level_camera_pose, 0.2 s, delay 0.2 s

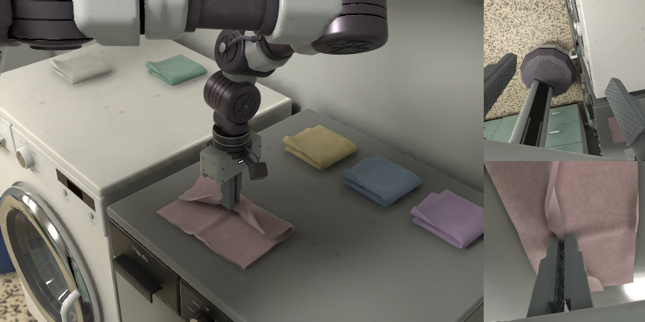R -8 708 884, 0 100 0, -66 0 -75, 4. L -542 385 1170, 0 100 0, 97 0 24, 104. Camera 738, 1 57 82, 100 -2 0
R498677471500600500434500425004 L365596542500600500597500524104

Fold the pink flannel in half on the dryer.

R490679464501600500433500426000
